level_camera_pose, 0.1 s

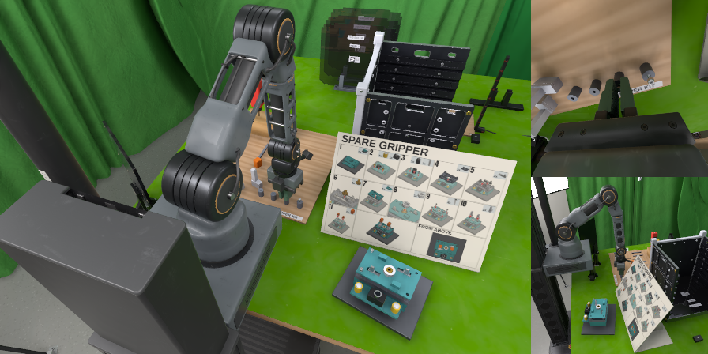R 6 799 712, 0 100 0, 82 0 -57, 8. Base. Camera 851, -5 71 70, 100 7 0
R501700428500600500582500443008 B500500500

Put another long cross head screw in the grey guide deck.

R501699428500600500582500442000
